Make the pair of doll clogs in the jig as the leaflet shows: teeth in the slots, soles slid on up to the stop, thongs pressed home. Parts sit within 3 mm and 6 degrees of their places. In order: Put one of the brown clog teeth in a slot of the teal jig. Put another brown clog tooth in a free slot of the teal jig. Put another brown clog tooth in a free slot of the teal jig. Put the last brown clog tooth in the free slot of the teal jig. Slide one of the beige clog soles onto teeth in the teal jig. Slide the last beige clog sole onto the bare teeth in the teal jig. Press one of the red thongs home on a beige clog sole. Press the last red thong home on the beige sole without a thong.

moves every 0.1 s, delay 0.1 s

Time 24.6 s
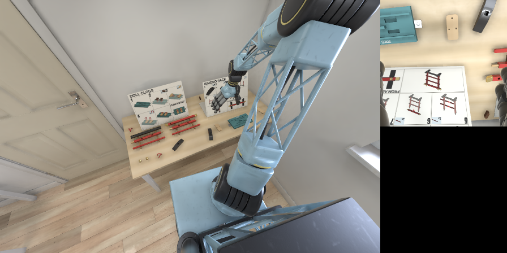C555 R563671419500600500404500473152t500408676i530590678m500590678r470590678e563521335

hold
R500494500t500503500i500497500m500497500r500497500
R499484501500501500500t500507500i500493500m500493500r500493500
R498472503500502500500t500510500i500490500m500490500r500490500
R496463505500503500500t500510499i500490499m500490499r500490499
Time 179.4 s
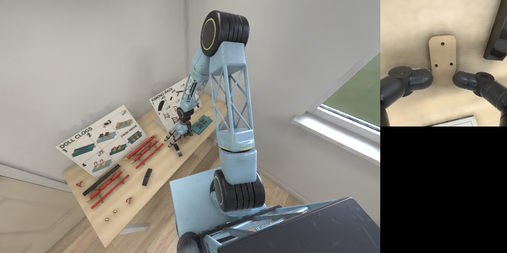C555 R484723385488599493416486447022t500475658i530623658m500520659r470623658e525547369

R502484501500523500500t500501499i500497502m500498499r500497502
R504484502499528500500t500501500i500501499m500500501r500501499
R507485503499531500500t500501500i500501500m500499500r500501500
R509487505500531500500t500502500i500497503m500498500r500497503
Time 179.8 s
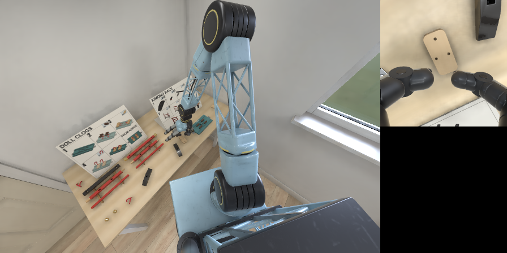C555 R485717386486599497403486480020t500476657i530623658m500520660r470623658e525540363

R510491506500531500500i500500499m500501500r500500499
R511494506500531500500t500501500m500501500
R512496507500532500500
R513496506500531500500i500503497r500503497
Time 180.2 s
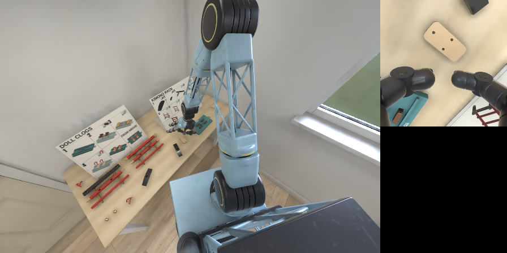C555 R489713388486599503404486525019t500477658i530620661m500520660r470620661e524536357

R512497506500531500500
R512498506500531499500i500503497r500503497
R511499507500531499500i500506495r500506495
R511500508500531499500
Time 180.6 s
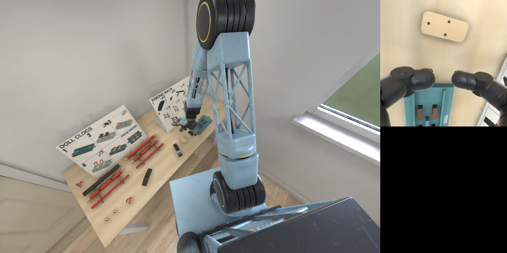C555 R494712391489599509426486566019t500477658i530618663m500520660r470618663e520534354

R512501508500532500500i500505496r500505496
R512501507500532500500i500503497r500503497
R513500507500531499500
R512500508500531499500
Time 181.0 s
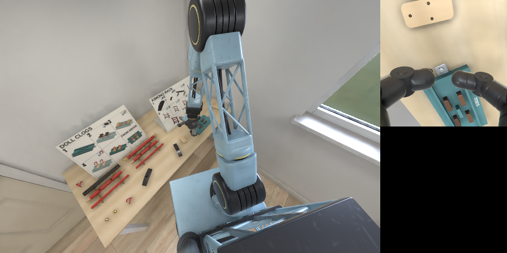C555 R500712394494599512464486592020t500477658i530624658m500520660r470624658e514533352

R511500508501531499500
R512500508501531499500e470504492
R512500508500531499500e468506492
R512500509500531499500e467508493
